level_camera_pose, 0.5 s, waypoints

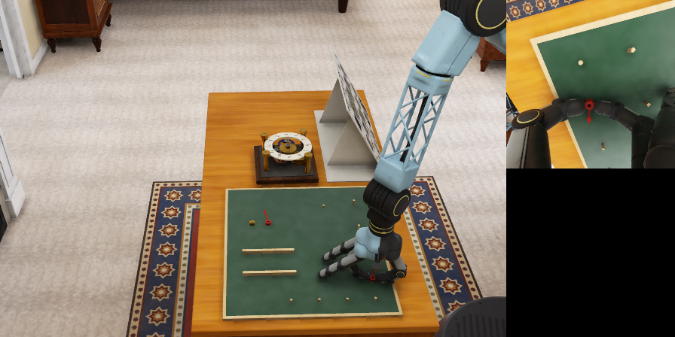R 294 1191 1085, -2 100 1, -97 -2 26, 12, tips 0 -21 157, 30 124 158, 0 15 160, -30 124 158. Camera 1205, -1 61 79, 100 1 0
R574798521498600501403498526012t500500500i500500500m500500500r500500500

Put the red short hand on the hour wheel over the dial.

R574795521498600500403498526000t500502500i500485511m500495498r500485511
